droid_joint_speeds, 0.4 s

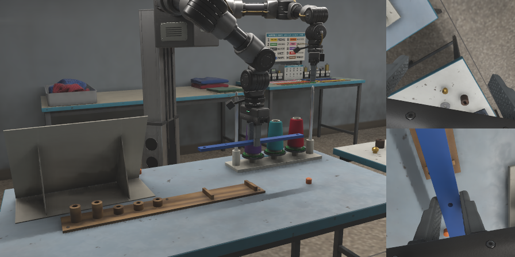R joints 75 54 -115 102 -55 -16 91, 420 -394 163, 0 1 -100, -69 73 0, 26. L joints 90 30 -102 84 -78 2 144, 574 263 323, 0 0 -100, 0 100 0, 110. Torso joints 936. Camera 649 -1589 485, -34 91 -22, 94 35 -2

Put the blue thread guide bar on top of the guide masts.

[0.22, -0.30, 0.16, 0.02, -0.37, 0.14, 0.38, 1.00, 0.00, 0.00, 0.00, 0.00, 0.00, 0.00, 0.00, 0.00, 0.000]
